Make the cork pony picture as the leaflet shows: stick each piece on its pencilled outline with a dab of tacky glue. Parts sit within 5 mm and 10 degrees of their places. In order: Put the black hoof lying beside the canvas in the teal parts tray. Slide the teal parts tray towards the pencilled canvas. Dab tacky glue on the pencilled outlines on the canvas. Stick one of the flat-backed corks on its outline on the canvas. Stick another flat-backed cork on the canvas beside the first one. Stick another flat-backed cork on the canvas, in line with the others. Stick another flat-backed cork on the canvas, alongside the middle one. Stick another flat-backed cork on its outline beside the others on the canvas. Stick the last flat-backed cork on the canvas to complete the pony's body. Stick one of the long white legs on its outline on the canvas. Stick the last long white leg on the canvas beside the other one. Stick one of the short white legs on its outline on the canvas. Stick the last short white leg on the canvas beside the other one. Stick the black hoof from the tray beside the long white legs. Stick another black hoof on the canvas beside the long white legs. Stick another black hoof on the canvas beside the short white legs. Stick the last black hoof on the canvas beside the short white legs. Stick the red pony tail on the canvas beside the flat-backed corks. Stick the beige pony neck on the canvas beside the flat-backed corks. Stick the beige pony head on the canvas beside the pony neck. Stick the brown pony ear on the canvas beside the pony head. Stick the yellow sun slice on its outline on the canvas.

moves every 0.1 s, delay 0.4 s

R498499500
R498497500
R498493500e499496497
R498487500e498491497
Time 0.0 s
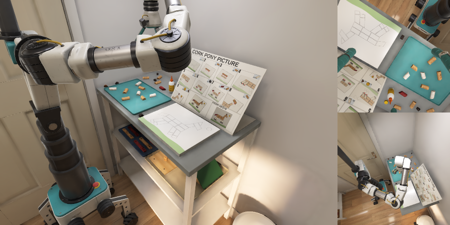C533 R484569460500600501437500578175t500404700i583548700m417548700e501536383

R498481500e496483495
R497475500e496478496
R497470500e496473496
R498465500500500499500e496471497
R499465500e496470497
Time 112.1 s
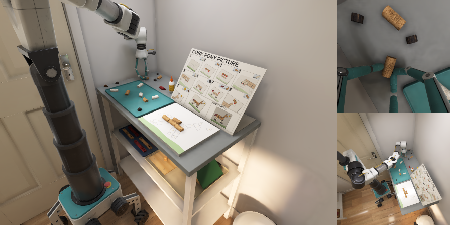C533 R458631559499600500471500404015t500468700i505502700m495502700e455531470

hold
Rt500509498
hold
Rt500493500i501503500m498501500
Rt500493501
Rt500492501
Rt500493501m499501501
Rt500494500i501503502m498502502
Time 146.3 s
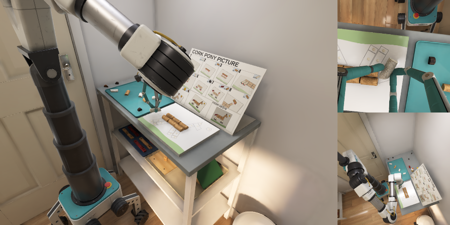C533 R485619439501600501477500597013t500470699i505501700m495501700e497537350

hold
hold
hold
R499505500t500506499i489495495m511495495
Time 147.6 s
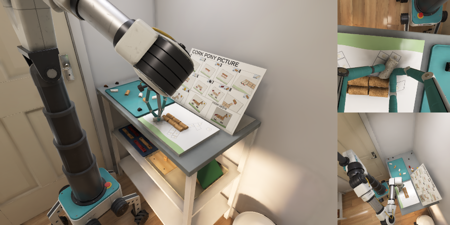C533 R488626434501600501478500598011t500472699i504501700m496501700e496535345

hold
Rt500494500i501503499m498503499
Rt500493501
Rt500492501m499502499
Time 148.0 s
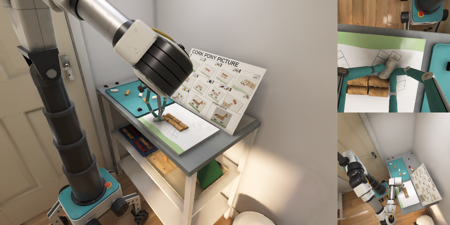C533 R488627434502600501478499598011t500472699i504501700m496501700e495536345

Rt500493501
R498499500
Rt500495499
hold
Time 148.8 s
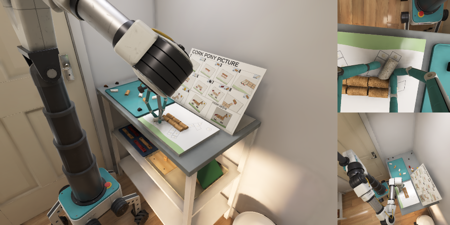C533 R488627434502600501478499598023t500459699i506504699m494503699e495536345

Ri499499500
Ri499499500
hold
R499497501
R498493502i500500499
R496486505
R492480509500499500500t500499501i500501500
R484478516499495500500
R474481526499488500500
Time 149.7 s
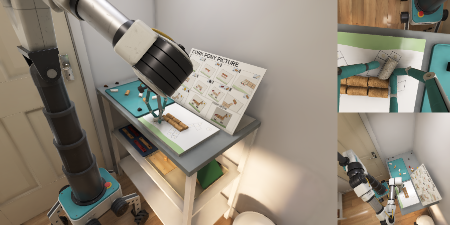C533 R488627434502600502478499598023t500459699i505503700m494503699e495536345

R466485535499477500500
R459489541499464500500
R458490544500452500500
R457490543500445500500
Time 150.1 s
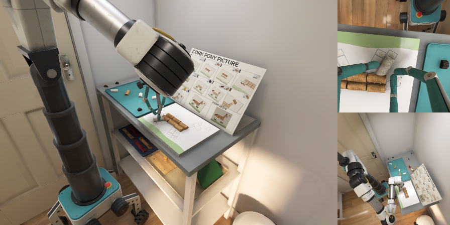C533 R486622436502600502477499597024t500458699i506503700m494503699e496536347

R458491542500441499500
R458492541499439499500
R459494541499439499500
R459495542499439500500
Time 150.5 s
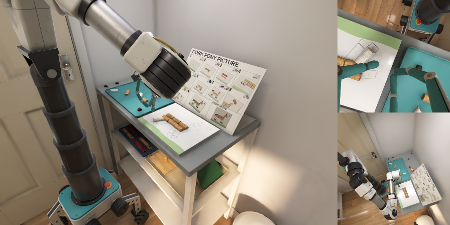C533 R473618450501600501441500580025t500458700i506503700m494503699e497547364

R459497542499439500500
R459499541500439500500
R459501541500438500500
R459502541500438501500
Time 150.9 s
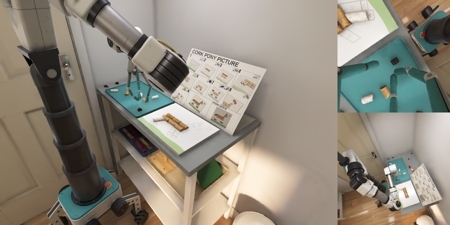C533 R462616461501600501406501535025t500458700i506503700m494503699e497550379

R459504541500438501500
R459506541500439500500
R459508541500440500500
R460508541500441500500
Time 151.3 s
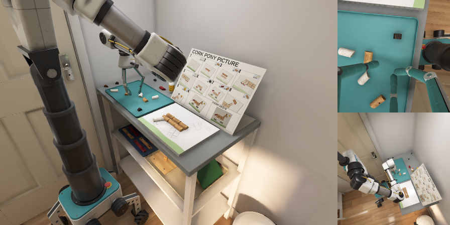C533 R450616475500600501405501469025t500458700i506503700m494503699e497550398

R460508541500446500500
R461507541500454501500
R463509537500465501500
R468511532501477501500
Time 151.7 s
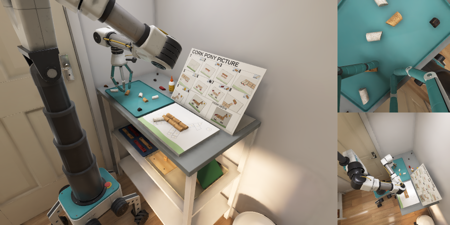C533 R435618490500600500452500412025t500458700i506503700m494503699e493546423

R475512524501487500500
R485513514
R492510506
R497506502
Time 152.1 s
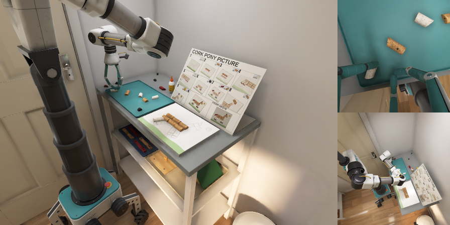C533 R423621503499600499499499400025t500458700i506503700m494503699e486543439

hold
hold
hold
hold
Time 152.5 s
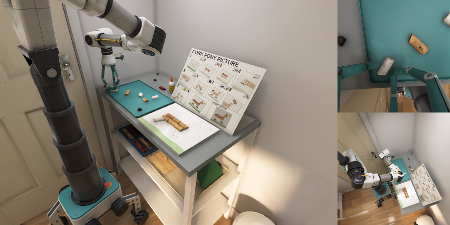C533 R418625508499600499507499400025t500458700i506503700m494503699e482544443

R499507500500501500500t500503500i497498500m502499500
R500514501t500505500i496498500m504498500
R500516501500502500500t500505500
R500513500500501500500t500505500
R499507500t500505500
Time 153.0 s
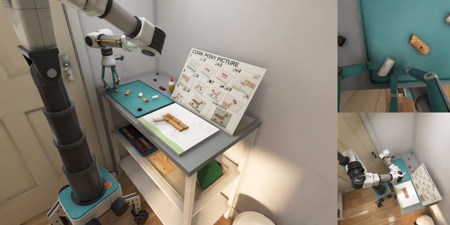C533 R418626508499600500507500400024t500458700i506503700m494503699e482544442

Rt500505500
Rt500505500
Rt500505500
Rt500505500
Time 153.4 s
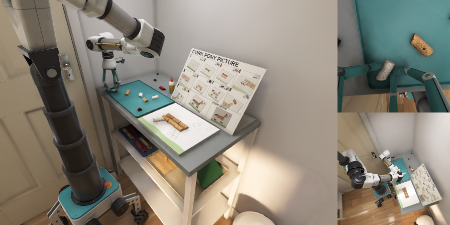C533 R418630508499600500506500400017t500466700i505502700m495502700e481546442

Rt500503499i495498498m505498498
Rt500506498i490495496m510495496
Rt500510497i485492493m515492493
Rt500510497i484491493m516492493
hold
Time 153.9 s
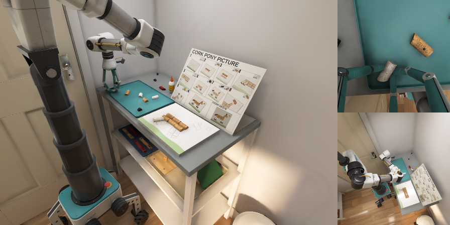C533 R418630508499600500506500400014t500471700i505502700m495502700e481546442

R498499499t500507499i487493495m512494495
R499494499t500505499i489494496m510495496
R503486494500501500500t500504500i490495497m509496497
R512478485500503500500i491496497m508496497
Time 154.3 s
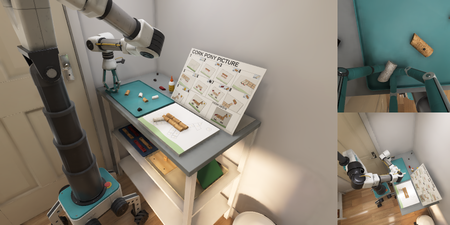C533 R418630508499600500506500400011t500473699i504502699m496502699e481546442

R524474471500510500500t500504499i492496497m508497497
R535475458500522500500t500503499i493497497m507497497
R542478449500537500500
R545482447500550500500e529509431
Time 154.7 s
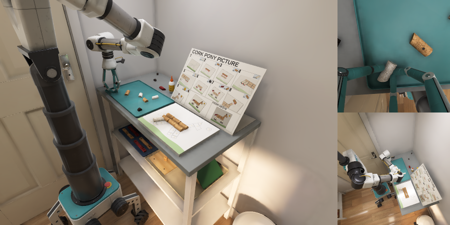C533 R419628507499600500505500400012t500471699i504501700m495502700e483545441

R544485448499558500500m506497498
R543488449499562500500i494497498
R542489450499564499500t500503500m506498498
R542490451499564499500
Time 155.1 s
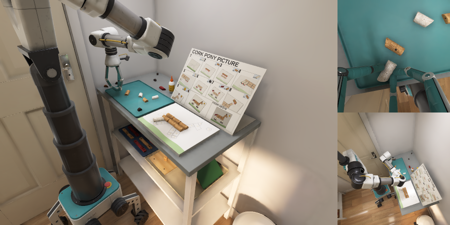C533 R428621497499600500486500401013t500471699i504502700m495502700e492544430

R542491451499564499500
R543494451499564500500
R543496451499565500500
R542499450499565500500
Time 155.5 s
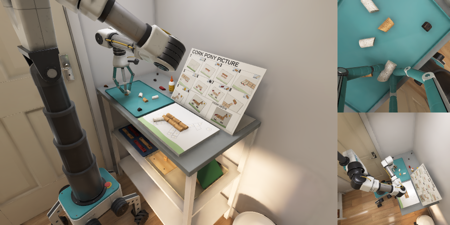C533 R445617478499600501423500436013t500471699i504502700m495502700e499547401

R542500450499565499500
R542502450499564499500
R542503450499564499500
R542504451500563499500
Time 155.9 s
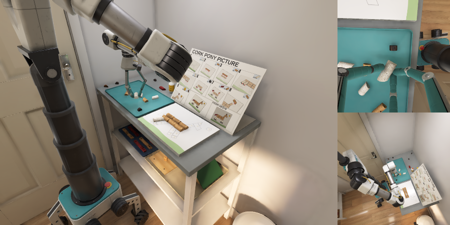C533 R459615462499600501400499502013t500471699i504502700m495502700e501546379

R542505451500558499500
R541505451500550499500
R538505455500538499500
R533506460500525499500
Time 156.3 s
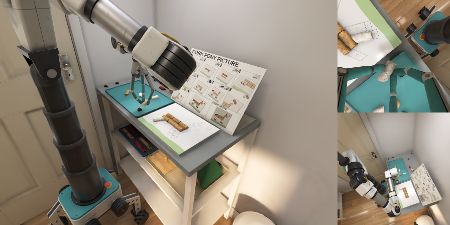C533 R471616448500600501419500559013t500471699i504502700m495502700e500541363

R525508470500514500500
R516510481500507500500
R508509490
hold
